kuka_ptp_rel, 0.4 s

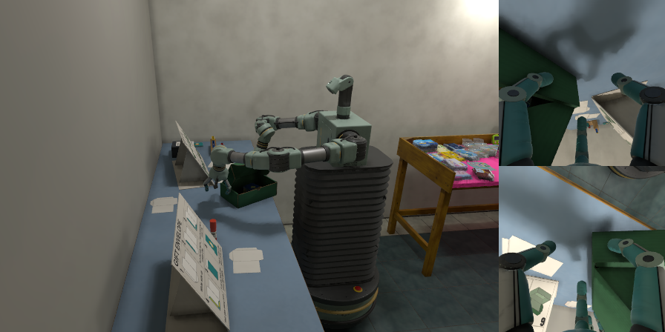R joints 77 38 -78 128 -152 118 142, 445 -133 68, 27 5 -96, 9 99 7, 89, tips 0 -52 147, 47 24 147, -45 26 146. L joints 89 16 -95 54 -88 79 27, 649 30 80, 3 -47 -88, 96 27 -11, 99, tips 0 58 147, 50 -28 147, -50 -29 147. Torso joints 256. Base. Camera 710 1680 896, -12 -91 -40, -99 13 0

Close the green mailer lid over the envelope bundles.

R: PTP_REL {A1 -0.97, A2 2.79, A3 1.95, A4 -6.49, A5 6.20, A6 -8.44, A7 -14.02}
R: GRIP(89.4)
R: SET_index({index_x -1.7, index_y 1.2, index_z -0.2})
L: PTP_REL {A1 0.80, A2 9.14, A3 -0.84, A4 17.04, A5 -6.61, A6 -8.99, A7 26.10}
L: GRIP(99.9)
L: SET_index({index_x 1.3, index_y -0.6, index_z 0.2})
